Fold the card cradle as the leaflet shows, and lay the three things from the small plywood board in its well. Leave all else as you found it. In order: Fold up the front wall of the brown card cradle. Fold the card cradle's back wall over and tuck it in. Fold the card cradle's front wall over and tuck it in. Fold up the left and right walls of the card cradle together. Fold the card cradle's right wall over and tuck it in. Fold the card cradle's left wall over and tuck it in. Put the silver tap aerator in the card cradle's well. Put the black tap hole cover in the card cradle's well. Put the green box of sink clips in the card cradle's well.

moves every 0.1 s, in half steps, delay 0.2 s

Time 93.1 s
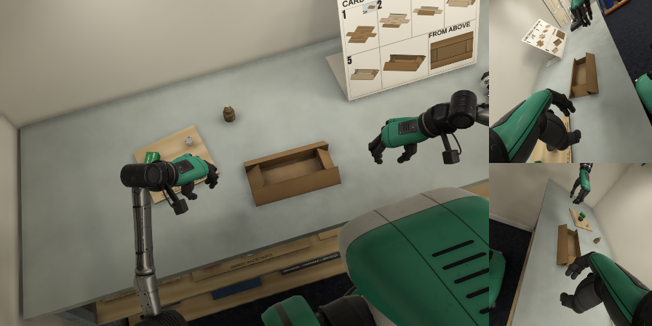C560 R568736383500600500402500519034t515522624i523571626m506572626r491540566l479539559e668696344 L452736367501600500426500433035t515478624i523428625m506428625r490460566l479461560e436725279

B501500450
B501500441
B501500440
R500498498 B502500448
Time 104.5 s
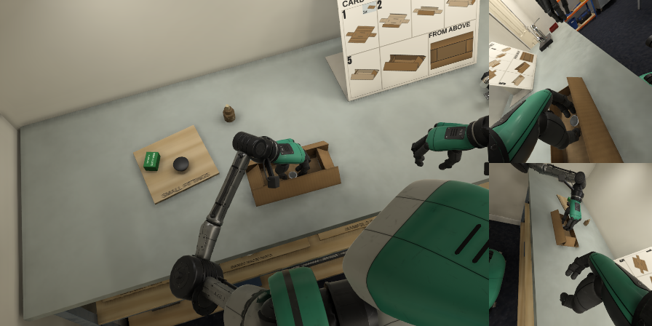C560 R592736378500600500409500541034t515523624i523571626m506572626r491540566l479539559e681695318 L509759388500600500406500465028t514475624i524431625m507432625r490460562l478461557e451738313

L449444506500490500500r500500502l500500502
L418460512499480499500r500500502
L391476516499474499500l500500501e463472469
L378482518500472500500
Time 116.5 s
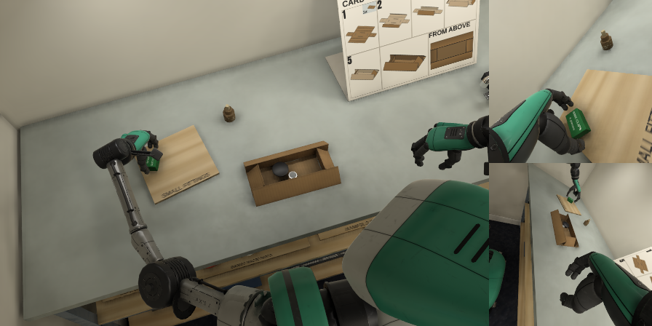C560 R592736378500600500409500541034t515523624i523571626m506572626r491540566l479539559e681696318 L409760405500600500490499401069t515495625i524411626m506411625r490460566l478461559e439724307

hold
Lt500499500i499502500m500503500
Lt500493500i499507500m500508500
Lt500490500i500511500m500512500
Lt500490500i500511500m500512500
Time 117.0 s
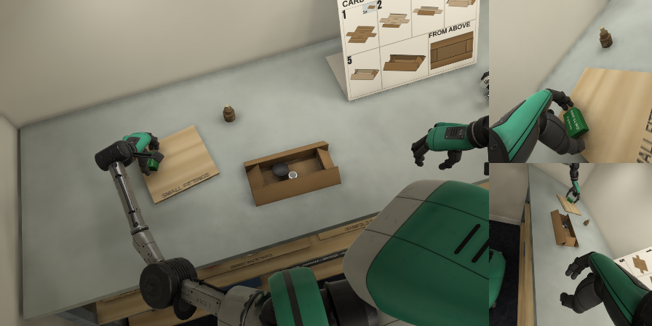C560 R592736378500600500409500541034t515523624i523571626m506572626r491540566l479539559e681696318 L409761405500600500490500401060t515491625i523416626m506416625r490460566l478461559e439724307

Lt500490500i500511500m500511500
Lt500495500i500506500m500502500
Lt500498499i500501499m500501499
Lt501491498i500503499m500504498r500500498l501500499
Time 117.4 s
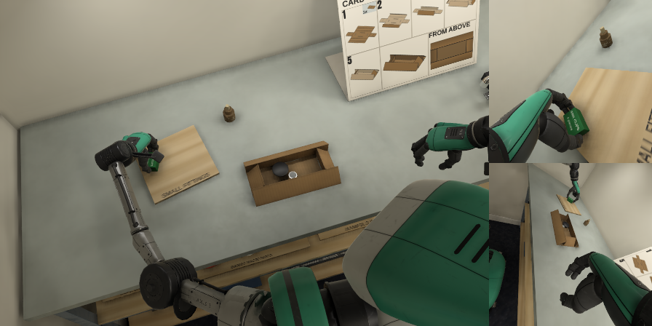C560 R592736378500600500409500541034t515523624i523571626m506572626r491540566l479539559e681696318 L409761405500600500490500401047t515486625i524424626m506424626r490460566l478461559e439724307

Lt501484498i499507499m500508498r500500497l501500497
Lt501483498i499508499m500508498
L500496500t501482498i499510499m500510498r500500497l501500497
L500480500t501482497i499510498r500500497
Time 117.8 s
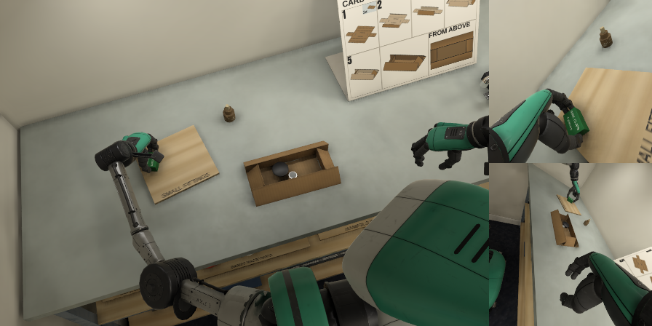C560 R592736378500600500409500541034t515523624i523571626m506572626r491540566l479539559e681696318 L409761405500600500490500401046t515485624i524424626m506425625r490460563l479460557e439724307

L503462500l500499498
L513446499500504500500r500499497l500500498
L528442497500512500500
L561452495500528500500r500499497l500499498e493490490
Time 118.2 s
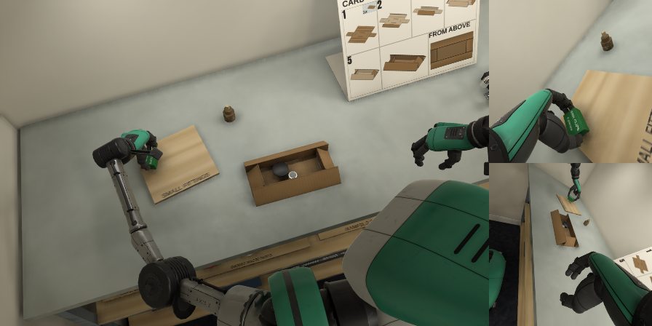C560 R592736378500600500409500541034t515523624i523571626m506572626r491540566l479539559e681696318 L409755405500600500489500401045t515485625i524425625m506425625r490460560l479460554e438722307

L590466494500544500500
L610480491499552499500
L616482491500556497500r500499498l500499499
L617484490499556499500
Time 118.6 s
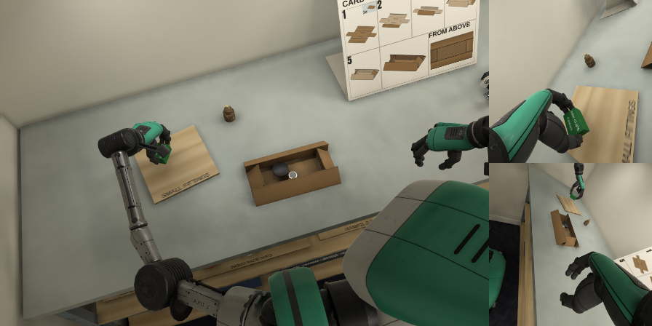C560 R592736378500600500409500541034t515523624i523571626m506572626r491540566l479539559e681696318 L428747403499600500460500409045t515485625i524425625m507425625r490459557l478459552e437722305

L616482491499556499500
L617484492499556499500
L619484494500556497500
L619490491499556499500
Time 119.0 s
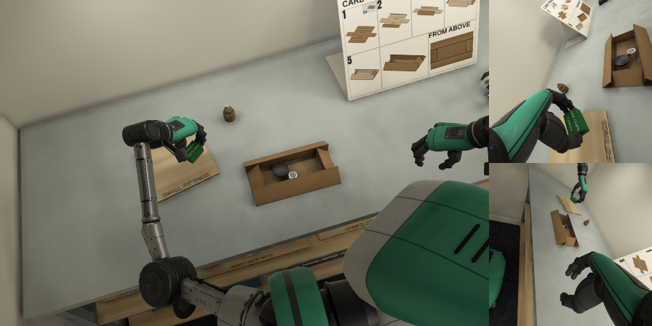C560 R592736378500600500409500541034t515523624i523571626m506572626r491540566l479539559e681696318 L448744401499600500432499427045t515485625i524425625m507425625r490458556l478458551e440724309

L619494491499556499500
L619502491499556499500
L617506492499554499500
L616508491499554499500
